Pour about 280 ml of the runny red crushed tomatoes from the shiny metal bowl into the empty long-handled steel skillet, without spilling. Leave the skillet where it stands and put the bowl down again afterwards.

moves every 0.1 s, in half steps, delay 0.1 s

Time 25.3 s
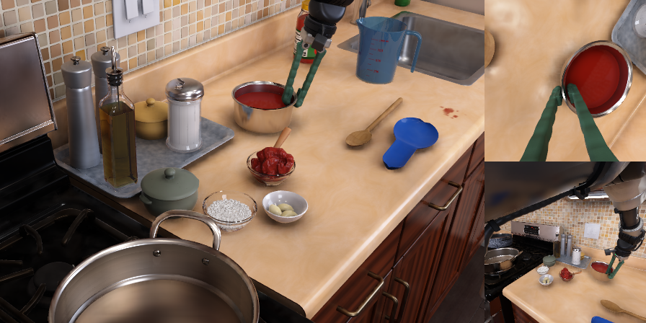C532 R533650560476597496404475487008e594537499

R503498496500500500492
R504498499
hold
hold
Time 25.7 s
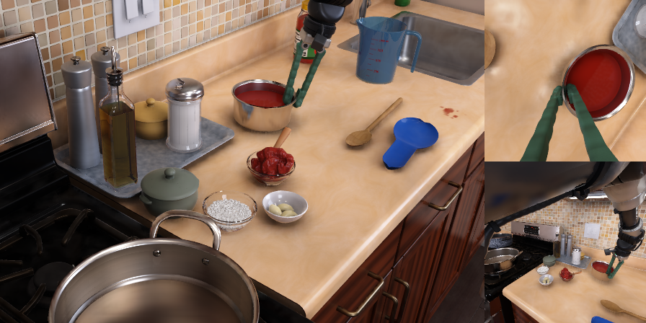C532 R534650560476597496404476487004e594538498

hold
hold
hold
hold
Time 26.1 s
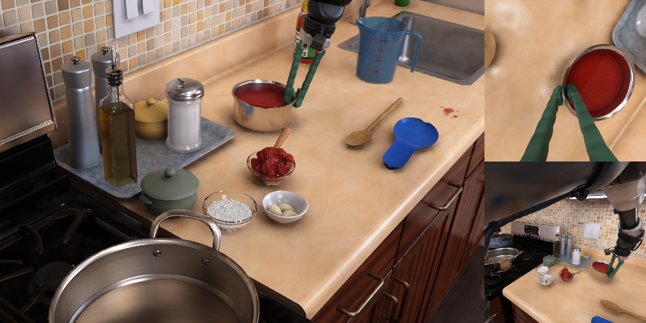C532 R534650560477597496404476487004e593538498

hold
hold
R505494497
R505492497
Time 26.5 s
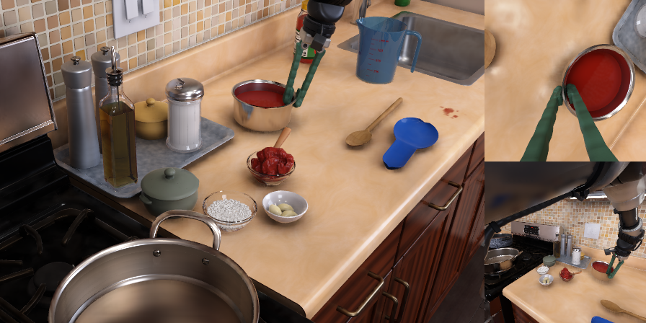C532 R534650560477597496404476487004e593538498

R505486497
R503480496
R503478496
R505480497
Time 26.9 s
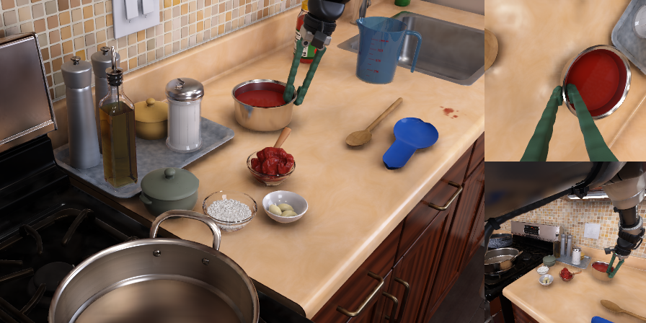C532 R534648560477597496404477487005e594537498

R505476497499500506500
R505478497
R505482497
R505488497
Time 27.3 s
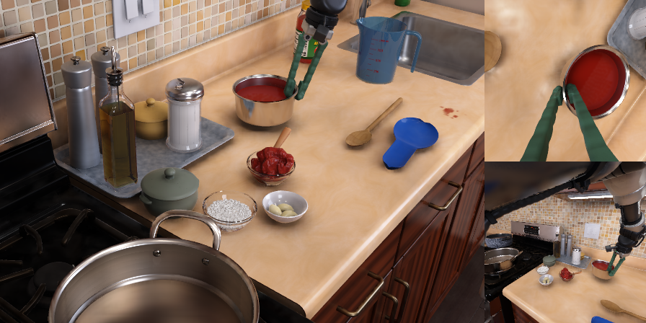C532 R534645560476597496404476487006e595535497

hold
hold
R503492496
hold
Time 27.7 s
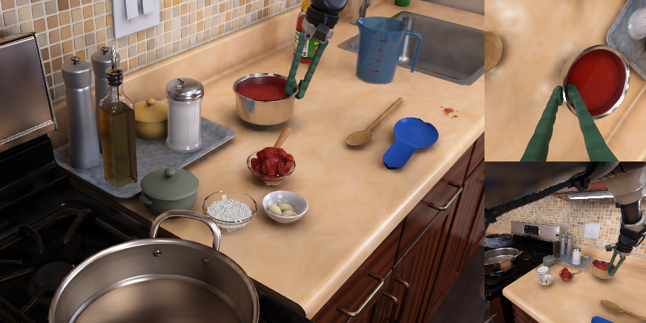C532 R534645560476597496404476487006e595534497

hold
hold
hold
hold
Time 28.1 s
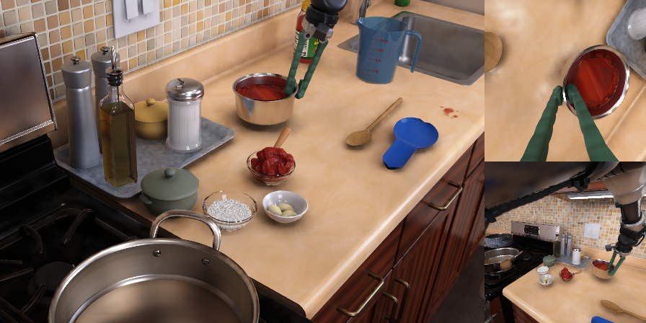C532 R534645560476597496404476487006e595534497

hold
hold
hold
hold
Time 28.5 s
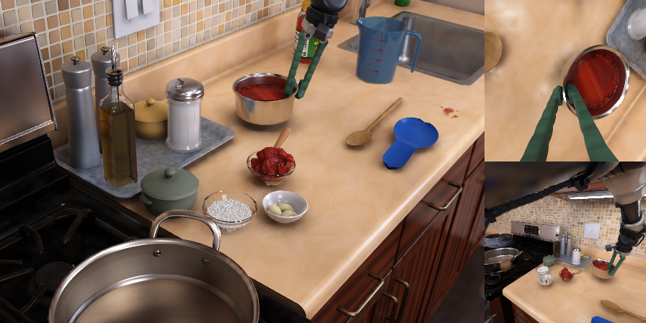C532 R534645560476597496404476487006e595534497

hold
hold
hold
hold
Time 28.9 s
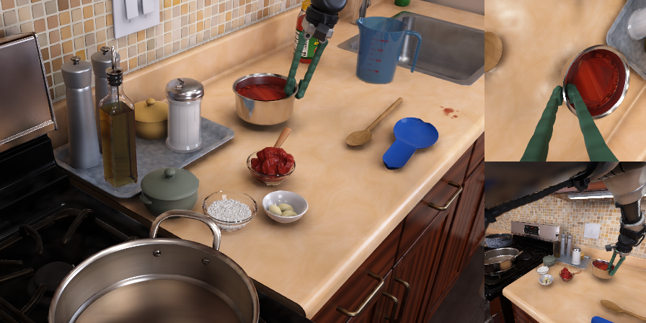C532 R534645560476597496404476487006e595534497

hold
hold
hold
hold
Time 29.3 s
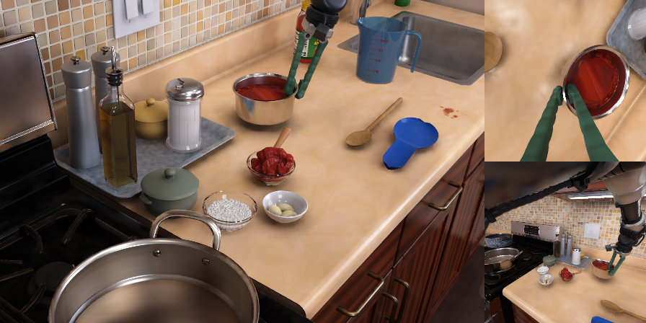C532 R534645560476597496404476487006e595534497

hold
hold
hold
hold
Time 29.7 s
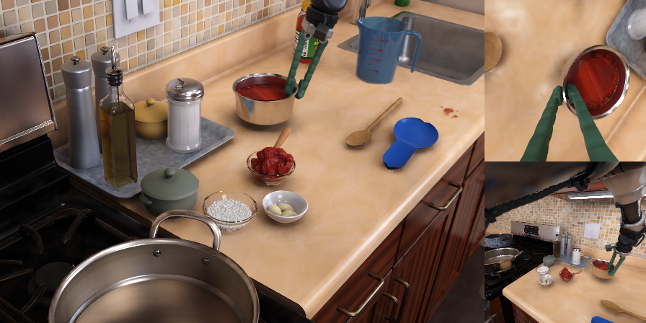C532 R534645560476597496404476487006e595534497

hold
hold
hold
hold
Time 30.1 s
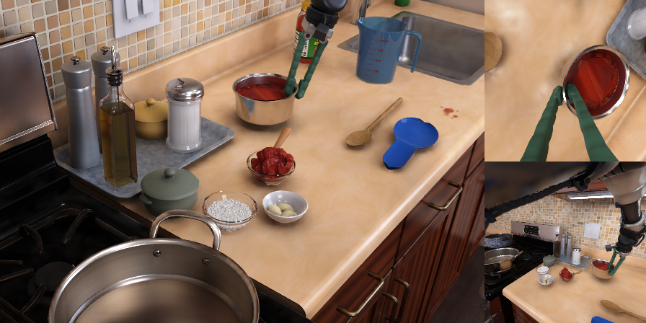C532 R534645560476597496404476487006e595534497

hold
hold
hold
hold
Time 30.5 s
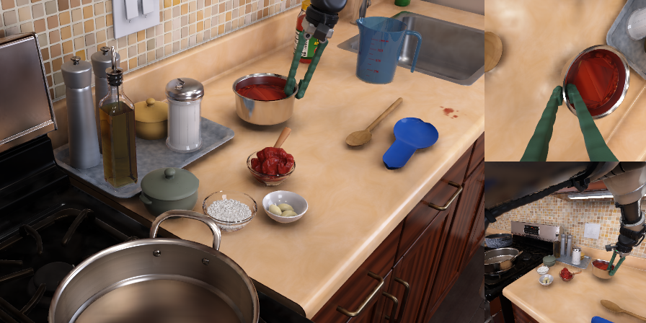C532 R534645560476597496404476487006e595534497

hold
hold
hold
hold
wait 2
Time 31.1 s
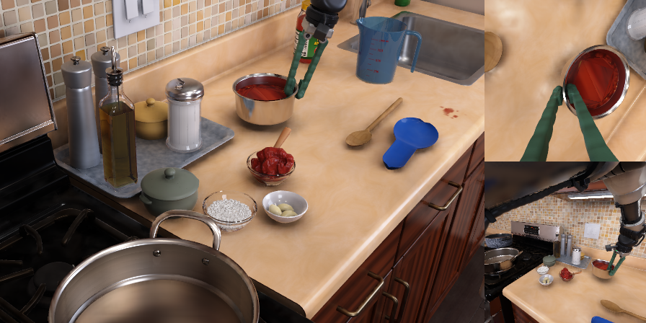C532 R534645560476597496404476487006e595534497

hold
hold
hold
hold
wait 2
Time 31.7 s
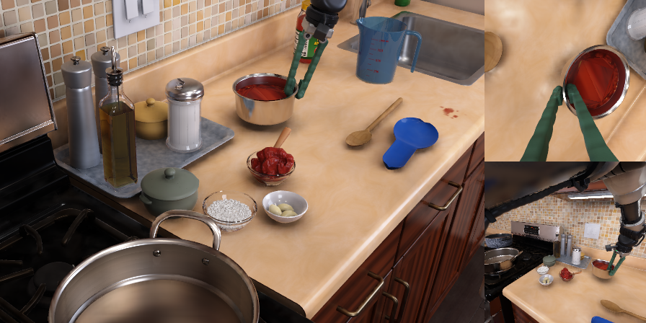C532 R534645560476597496404476487006e595534497

hold
hold
hold
hold
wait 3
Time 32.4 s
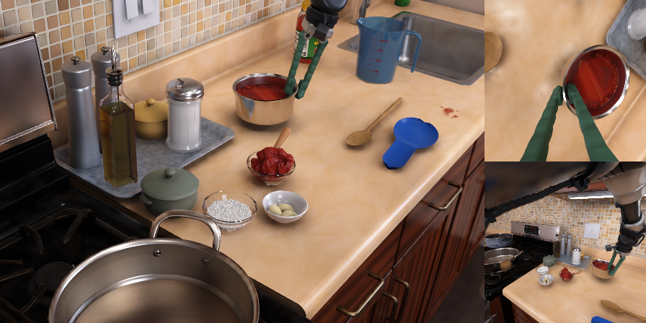C532 R534645560476597496404476487006e595534497

hold
R505492497
R507490495499498504500
R509486494
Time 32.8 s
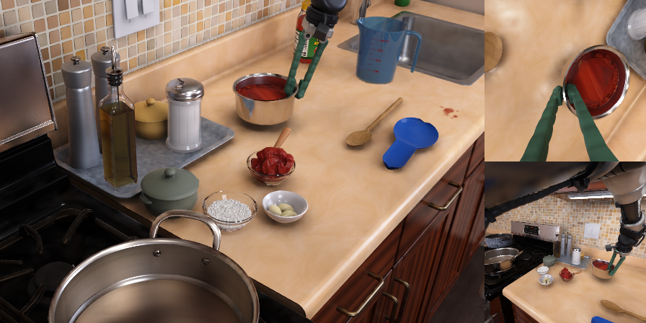C532 R534645560476597496404476487006e595534497

R514484490501496504500
R516482489501494504500
R519478487499494504500
R524474482497492504500
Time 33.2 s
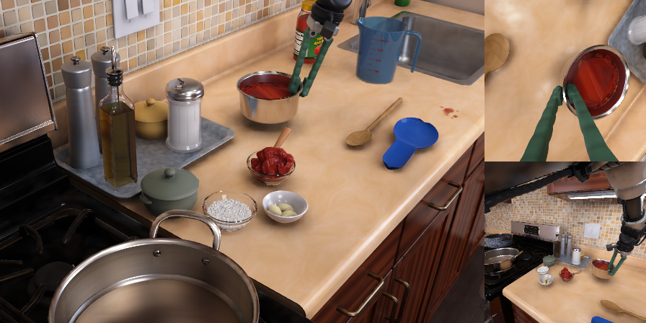C532 R537642559475597495405475483006e597531496

R526472479499490504500
R530470473499490504500
R533468466500488502500
R533466457500486502500
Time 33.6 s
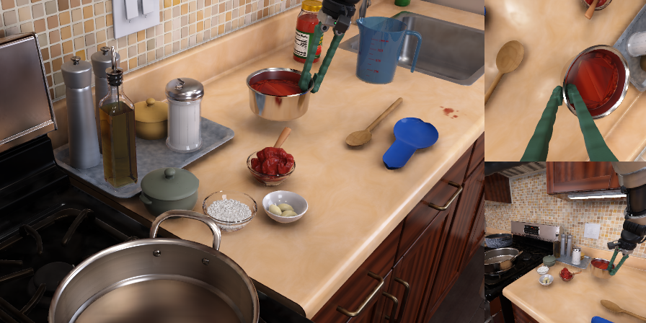C532 R542638554476597493406475476006e601525494

R529464453499484504500
R527464446497482504500
R525466442497482504500
R517468434497482504500
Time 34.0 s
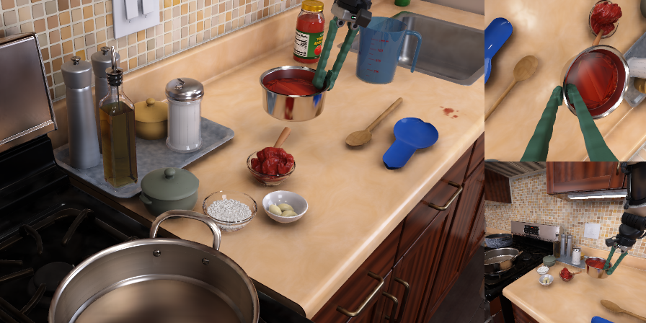C532 R548631543476597490410474465006e607516489

R512468427497480504500
R503468419500478502500
R496470414500476502500
R489472410497476504500
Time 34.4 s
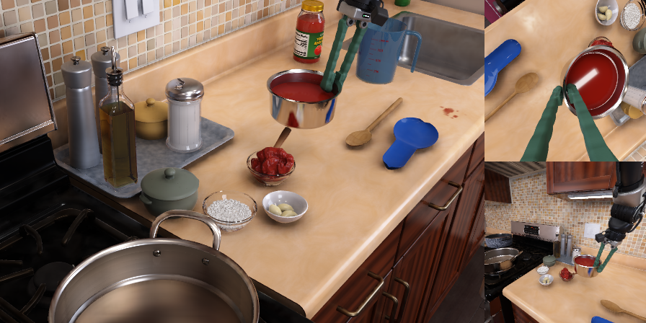C532 R549626527478597487417474451006e611507481

R483474409495476503500
R474474410498476502500
R467476408498476502500
R461476403497474504500
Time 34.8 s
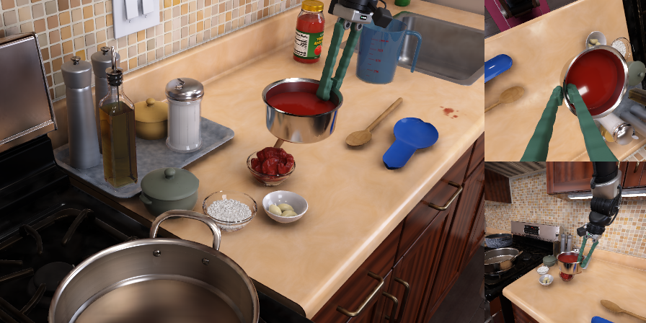C532 R543621508481597483427474436006e611501472

R457476404497474504500
R454480408498474502500
R448484409498474502500
R442484410497474504500
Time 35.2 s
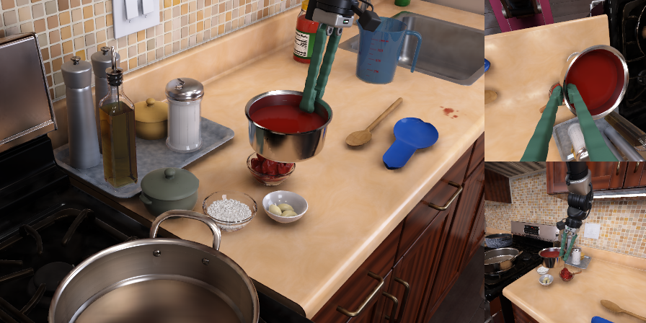C532 R533618488485597480441475423006e607499464

R439484411495474503500
R438484411496474501500
R439488415498476502500
R440488417499478504500
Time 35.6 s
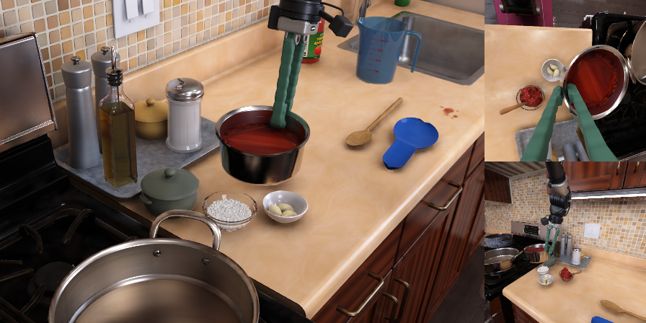C532 R518616469490597477458475413006e599501459

R444486418499478504500
R445486424497478504500
R444490430498480502500
R446490433498480502500
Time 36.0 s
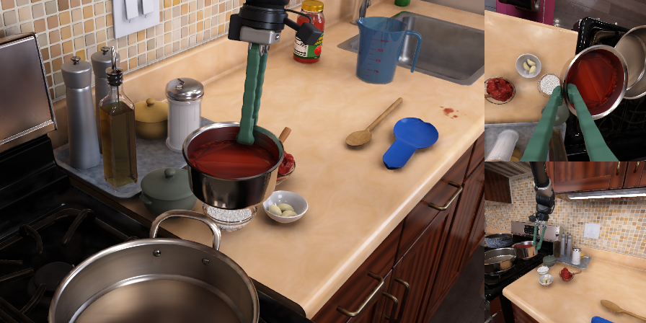C532 R505615453494597476473475407006e589505454

R450490431497482504500
R453492436497484504500
R458492443498484502500
R463494450498486502500
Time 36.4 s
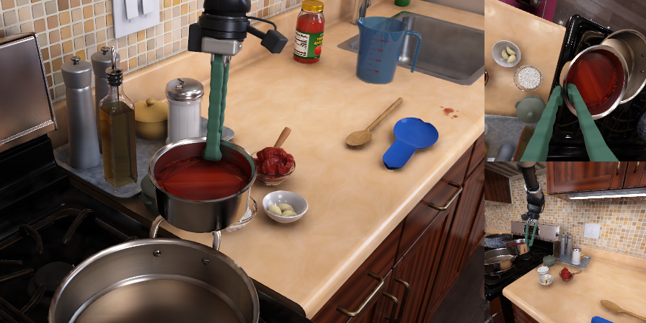C532 R493614439497597476486476404006e580511449

R466496453498488502500
R474496456498488502500
R477496461498490502500
R480494466498492502500
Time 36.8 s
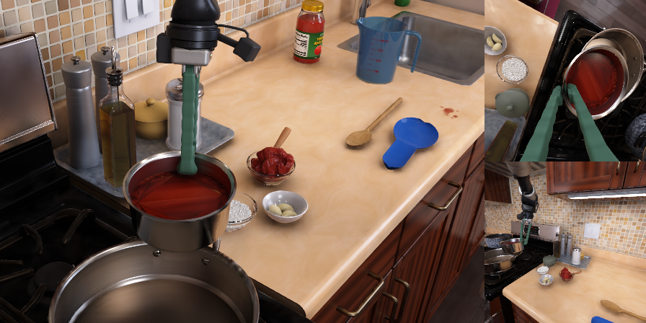C532 R486614430500597476496476403006e572517444

R483494470498492502500
R488494477
R493496482498496502500
R498494487
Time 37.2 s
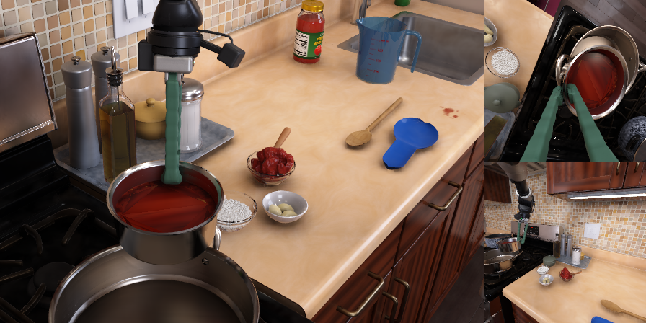C532 R481614425500597477501477403006e567522441

R502494490496498499500
hold
hold
hold
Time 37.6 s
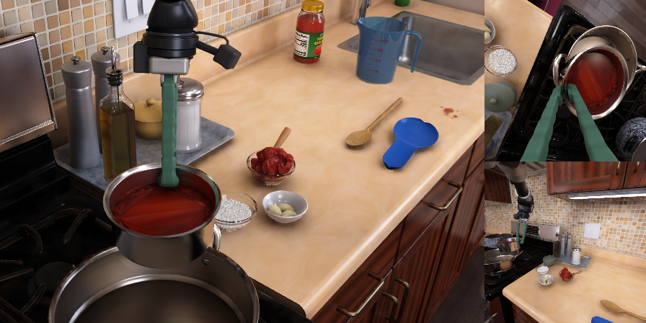C532 R480614424501597477501476403006e567523440

R505494497496500499500
hold
R504494499
hold
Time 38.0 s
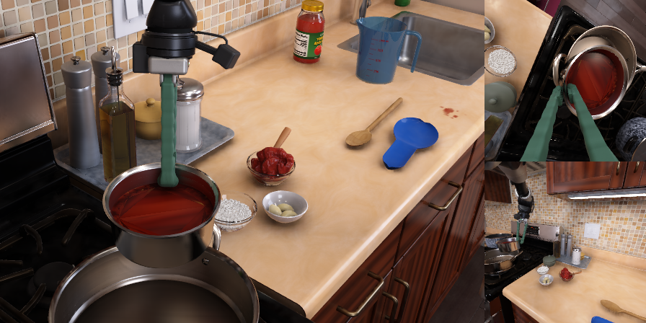C532 R480614424501597476501476403006e566523441

hold
hold
hold
hold
hold
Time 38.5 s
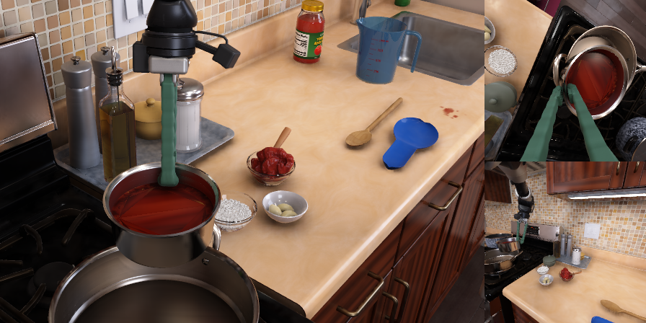C532 R480614424501597476501476403006e566523441

hold
hold
hold
hold
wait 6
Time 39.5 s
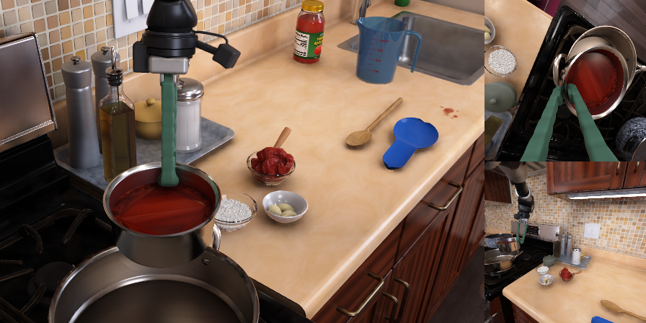C532 R480614424501597476501476403006e566523441

hold
hold
hold
hold
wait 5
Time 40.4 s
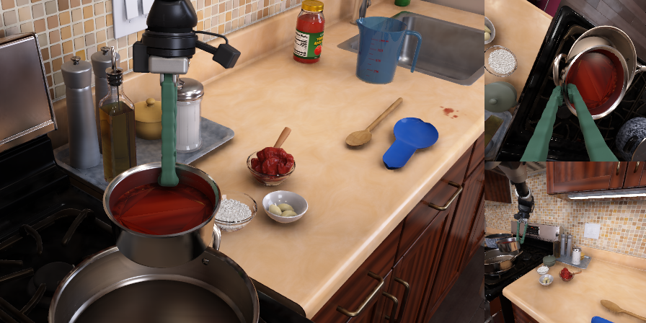C532 R480614424501597476501476403006e566523441

hold
hold
hold
hold
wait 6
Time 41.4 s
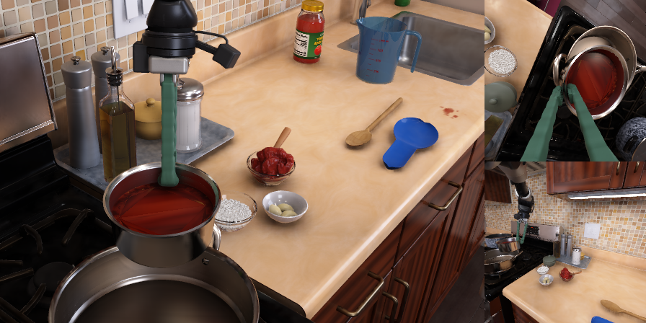C532 R480614424501597476501476403006e566523441

hold
hold
hold
hold
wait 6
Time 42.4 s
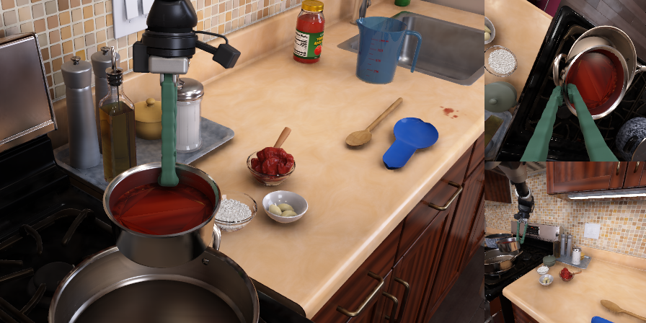C532 R480614424501597476501476403006e566523441

hold
hold
hold
hold
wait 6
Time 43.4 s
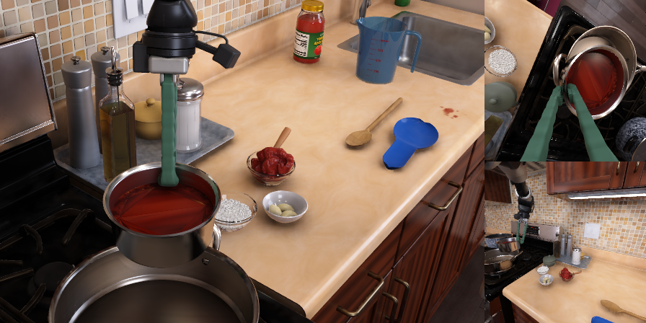C532 R480614424501597476501476403006e566523441

hold
hold
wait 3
R505494497500500500500
hold
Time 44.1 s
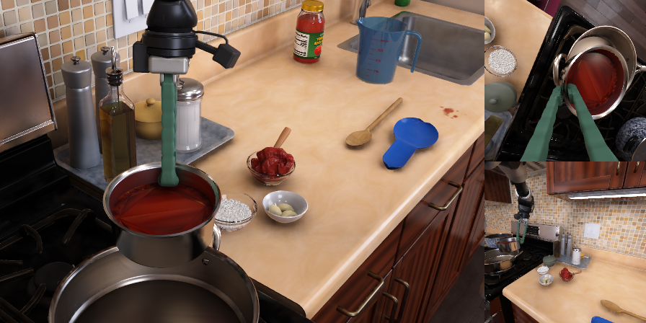C532 R480614424501597476501476403006e566523441

R503492494502500500500
R503492494504500501500
R503494493506500501500
R506494491506500501500
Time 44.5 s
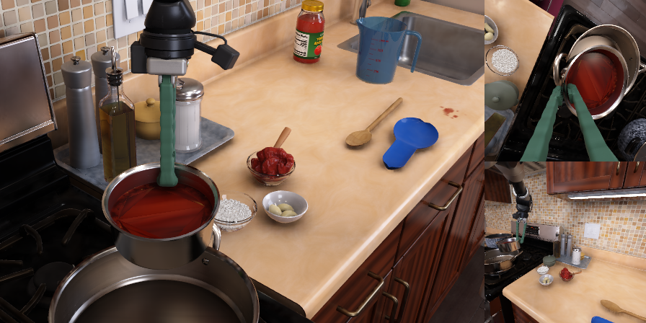C532 R480614423501598480501480402006e566523439

R506492491506500501500
R504492491506500501500
R504494491508500500500
R504494491508500500500
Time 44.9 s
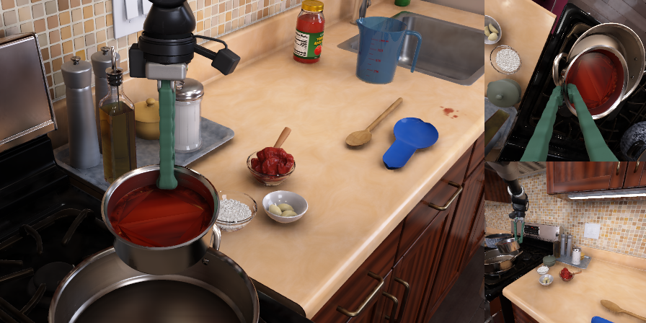C532 R480614422501599488501488401006e566522435

R504494489506500501500
R503494493506500501500
R505494493504500501500
R503496493504500501500
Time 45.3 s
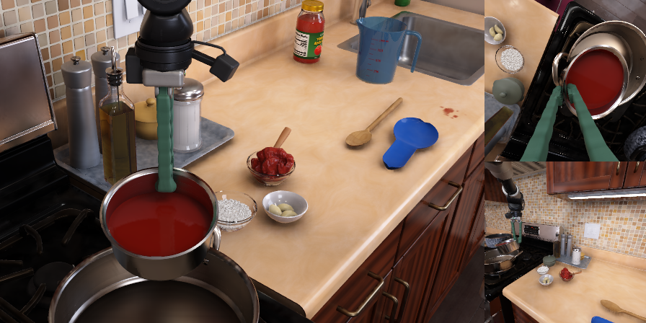C532 R480614421501600495501495400006e566522430

R503494493504500501500
R505494493504500501500
R505494495502500500500
R505494495502500500500
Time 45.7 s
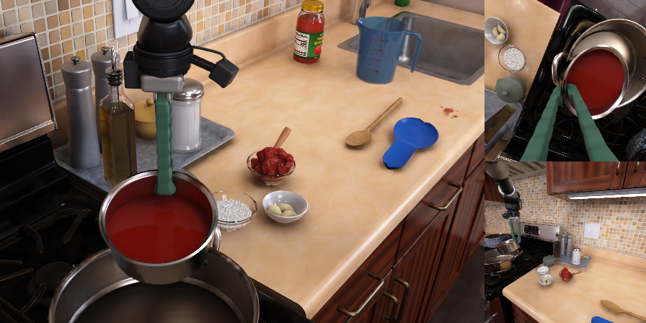C532 R480614420501600499501499400006e566522427

R505494497502500500500
R505494497504500501500
R505494497
R505494495502500500500
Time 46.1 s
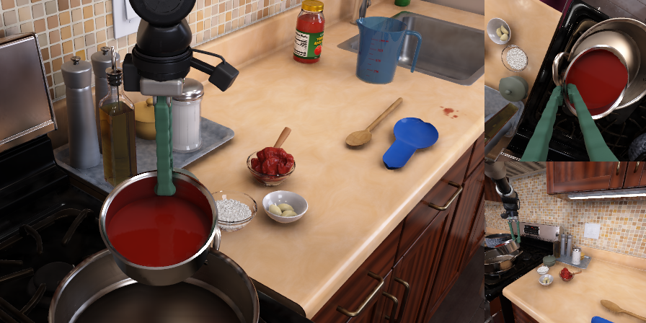C532 R480614419501600503501503400006e566522425

R505494497502500500500
R505494497502500500500
R505494497502500500500
R505494495504500501500
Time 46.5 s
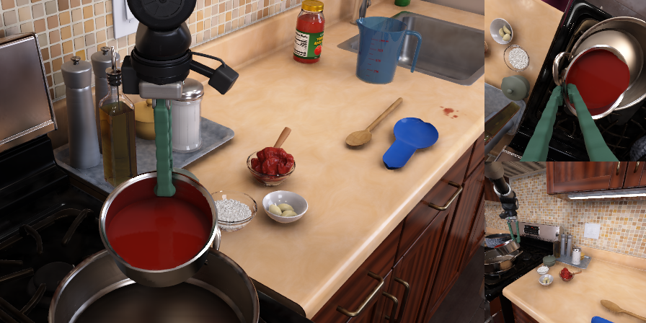C532 R480614419501600506501506400006e566522423

hold
R505494495502500500500
R504492499502500500500
R505494497504500501500
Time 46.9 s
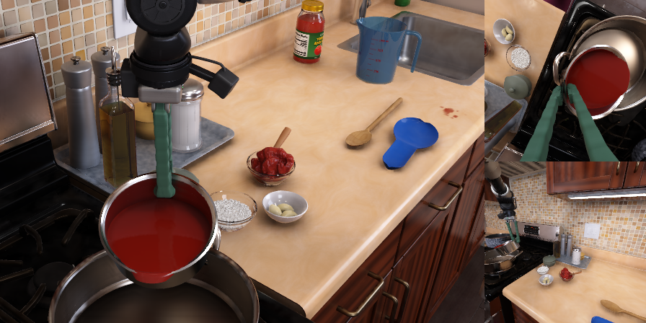C532 R480614419501599510501510401006e566522421

R505494495
R505494495502500500500
R505492497502500500500
R505494495504500501500
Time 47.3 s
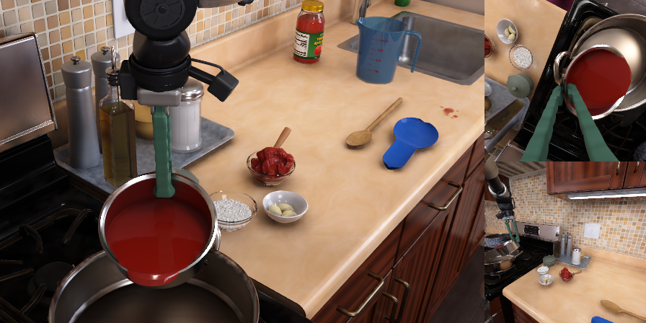C532 R480614419501599514501514401006e565523420

R505492495
R505492495502500500500
R505492495502500500500
R505494495504500501500
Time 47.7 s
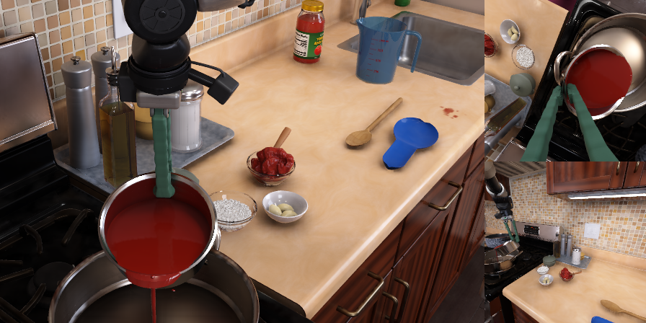C532 R480613418500599517501517401006e565523418

R505492495504500501500
R505492495502500500500
R505492495502500500500
R505492495502500500500
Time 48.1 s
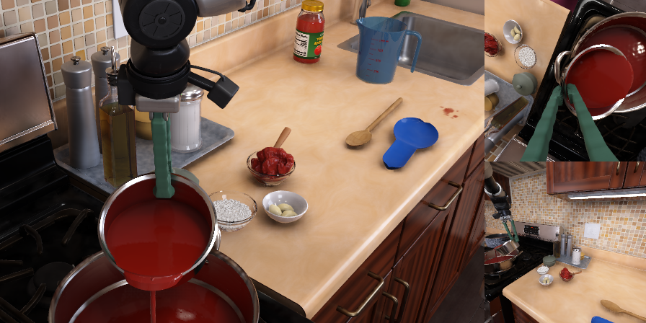C532 R480613418500598521501521402005e565523415

R505494495502500500500
R507494497502500500500
R507492497502500500500
R505492497502500500500
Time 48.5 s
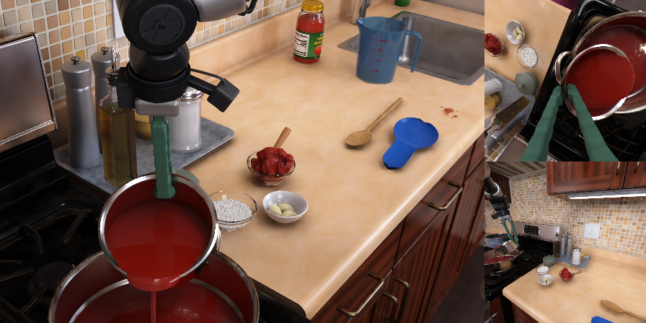C532 R480613417501597524501524403005e565524414

R505494495
R505494495500500500500
R505494497
hold
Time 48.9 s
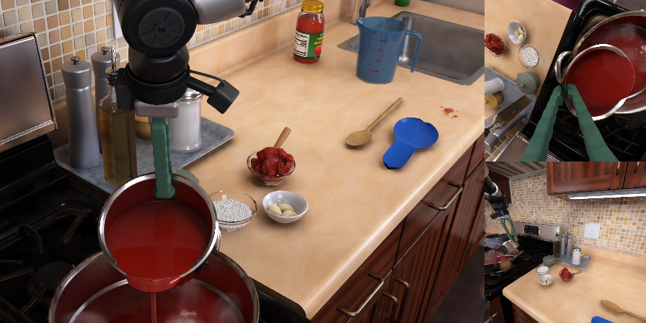C532 R480612417501597526501526403005e565524413

hold
hold
hold
hold
